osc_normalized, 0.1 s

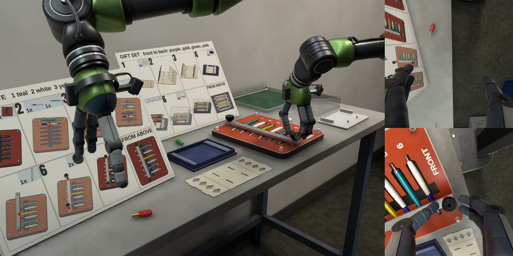R 333 220 62, -5 0 -100, -98 17 5, 37, tips 0 -27 145, 12 26 146, -12 26 146. L 224 843 186, -1 0 -100, -100 2 1, 126, tips 0 75 145, 12 -74 147, -12 -74 147. Base. Camera -320 1050 449, 76 -55 -34, -58 -81 -1

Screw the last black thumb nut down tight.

[0.000, 0.000, -0.006, 0.002, 0.009, 0.300, 0.42, 0.000, 0.000, 0.000, 0.000, 0.000, 0.000, 0.000, 0.000, 0.000, 0.000, 0.000, 0.000, 0.000, 0.000, 0.000, -1.00, 0.000, 0.000, 0.000, 0.000, 0.000, 0.000, 0.000, 0.000, 0.000, 0.000, 0.000, 0.000]
